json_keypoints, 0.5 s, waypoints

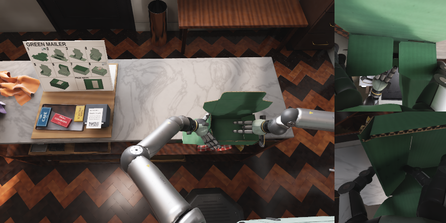R 536 -144 902, 30 5 -95, 6 100 7, 57, tips 0 -40 144, 23 99 133, 0 35 144, -23 96 135. L 536 56 891, 1 -82 -58, 100 2 -1, 126, tips 0 98 129, 23 -98 131, 0 -94 134, -23 -101 131. Base. Camera 200 338 1940, 40 -2 -92, -4 -100 1
{"right": {"points": [501.0, -149.7, 1016.6, 534.1, -181.6, 899.3, 538.8, -105.5, 904.8], "thumb": [0.0, -39.6, 143.7], "index": [23.0, 98.6, 132.8], "middle": [0.0, 34.7, 143.8], "ring": [-23.0, 95.8, 134.6]}, "left": {"points": [534.5, 154.2, 960.5, 608.8, 57.6, 890.7, 462.7, 54.9, 891.7], "thumb": [0.0, 98.0, 128.6], "index": [23.0, -98.2, 131.4], "middle": [0.0, -94.3, 134.2], "ring": [-23.0, -100.7, 130.9]}, "base": [0.0, 0.0, 0.000]}

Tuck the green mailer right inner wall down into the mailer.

{"right": {"points": [492.8, -176.4, 998.8, 541.6, -209.2, 887.9, 546.3, -135.3, 892.9], "thumb": [0.0, -38.6, 142.7], "index": [23.0, 98.4, 133.0], "middle": [0.0, 33.0, 143.2], "ring": [-23.0, 95.3, 134.8]}, "left": {"points": [534.0, 155.1, 958.0, 608.6, 58.0, 889.2, 462.5, 55.8, 888.9], "thumb": [0.0, 94.8, 131.5], "index": [23.0, -98.3, 131.3], "middle": [0.0, -94.8, 133.8], "ring": [-23.0, -101.5, 128.9]}, "base": [0.0, -0.1, 0.000]}
